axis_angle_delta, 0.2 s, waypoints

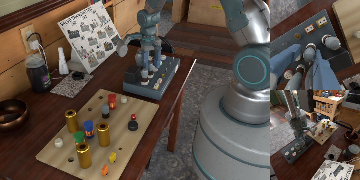R 515 -127 102, 0 0 -100, 53 85 0, 44. Camera -32 693 696, 48 -64 -59, -80 -60 0

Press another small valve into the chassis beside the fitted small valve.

position: 0.0 0.0 0.0; rotation: 0.42 -0.68 0.60 0.1; gripper: 4.5
